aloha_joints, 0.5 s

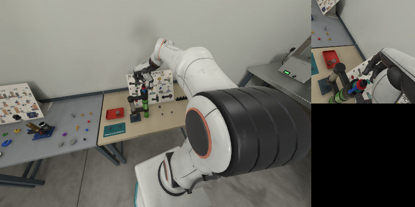R joints 14 -10 113 16 59 -70, 551 -12 1087, 1 2 -100, 90 44 2, 37, tips 19 26 166, 21 108 167, 9 62 105, -14 57 94, -30 56 83. Torso joints 455. Base. Head -23 48. Camera 14 126 1521, 62 -26 -74, -39 -92 0
[0.245, -0.167, 1.967, 0.271, 1.035, -1.229, 0.27, 0.019, 0.026, 0.166, 0.021, 0.108, 0.167, 0.009, 0.062, 0.105, -0.014, 0.057, 0.094, -0.030, 0.056, 0.083, 0.455, 0.000, 0.000, 0.000, -0.398, 0.830]

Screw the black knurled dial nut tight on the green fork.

[0.239, -0.171, 1.942, 0.225, 1.053, -1.187, 0.28, 0.022, 0.026, 0.166, 0.022, 0.107, 0.167, 0.009, 0.062, 0.105, -0.014, 0.057, 0.094, -0.031, 0.056, 0.085, 0.455, 0.000, 0.000, 0.000, -0.397, 0.830]
